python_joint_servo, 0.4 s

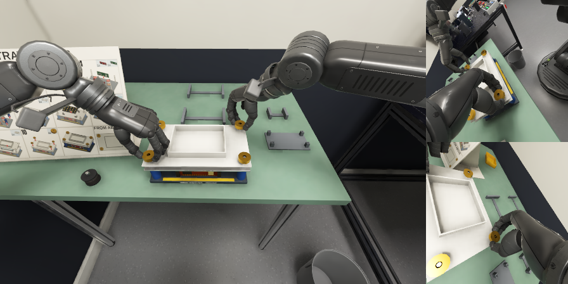R joints 123 37 -103 100 92 -53 26, 557 -70 106, 0 -1 -100, 76 65 -1, 22, tips 14 29 124, 24 66 125, 6 65 125, -10 43 56, -22 42 51. L joints 107 56 -81 108 121 -73 -39, 442 159 106, 0 0 -100, 2 100 0, 22, tips 16 -29 124, 24 -66 125, 6 -66 125, -10 -43 56, -22 -42 51. Torso joints 163. Base. Head 1 35. Camera 179 2 422, 69 1 -72, 1 -100 0
right.servo_j([2.152, 0.640, -1.803, 1.743, 1.610, -0.933, 0.449])
right.gripper.move(0.022)
right.move_thumb(0.014, 0.029, 0.124)
right.move_index(0.024, 0.066, 0.125)
right.move_middle(0.006, 0.065, 0.125)
right.move_ring(-0.010, 0.043, 0.056)
right.move_little(-0.022, 0.042, 0.051)
left.servo_j([1.874, 0.979, -1.414, 1.882, 2.104, -1.280, -0.689])
left.gripper.move(0.022)
left.move_thumb(0.016, -0.029, 0.124)
left.move_index(0.024, -0.066, 0.125)
left.move_middle(0.006, -0.066, 0.125)
left.move_ring(-0.010, -0.043, 0.056)
left.move_little(-0.022, -0.042, 0.051)
torso.move(0.163)
base.move(0.000, 0.000, 0.000)
head.move(0.013, 0.609)

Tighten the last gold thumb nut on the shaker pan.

right.servo_j([2.266, 0.460, -1.907, 1.808, 1.333, -1.269, 1.478])
right.gripper.move(0.007)
right.move_thumb(0.016, 0.038, 0.121)
right.move_index(0.023, 0.059, 0.124)
right.move_middle(0.006, 0.060, 0.123)
right.move_ring(-0.010, 0.042, 0.056)
left.servo_j([1.819, 0.738, -1.365, 1.593, 2.270, -1.728, -1.380])
left.gripper.move(0.007)
left.move_thumb(0.014, -0.039, 0.122)
left.move_index(0.023, -0.061, 0.124)
left.move_middle(0.006, -0.061, 0.123)
left.move_little(-0.021, -0.041, 0.052)
